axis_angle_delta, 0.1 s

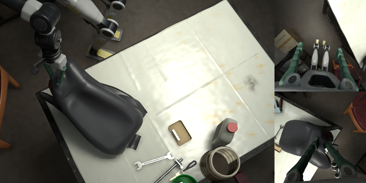R 135 -692 303, 2 -31 -95, -99 14 -6, 1. L 429 79 393, 0 0 -100, 0 -100 0, 124. Camera 585 -1036 1541, -9 30 -95, 96 28 0

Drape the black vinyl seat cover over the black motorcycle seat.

right position: -2.5 0.3 -3.6; rotation: 0.09 1.00 0.00 2.7; gripper: 0.0
left position: 0.0 0.0 0.0
